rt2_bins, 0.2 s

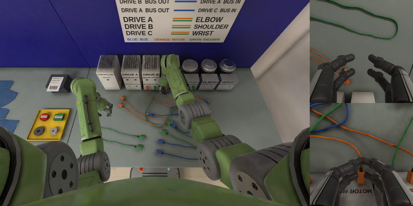R 588 -71 891, -1 0 -100, 0 100 0, 0, tips 19 -3 146, 18 6 146, -18 12 145, -18 -14 145. L 410 288 946, 2 0 -100, 0 100 0, 28, tips 18 22 147, 18 -22 147, -18 -22 147, -18 22 147. Base. Head 0 62. Camera 95 1 1645, 47 0 -88, 0 -100 0

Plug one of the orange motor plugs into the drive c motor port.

0 130 127 128 128 128 128 255 128 128 128 128 128 128 128 128 128 128 128 128 128 128 128 128 128 128 198 128 128 128 128 128 128 128 128 128 128 128 128 128 128 128 128 128
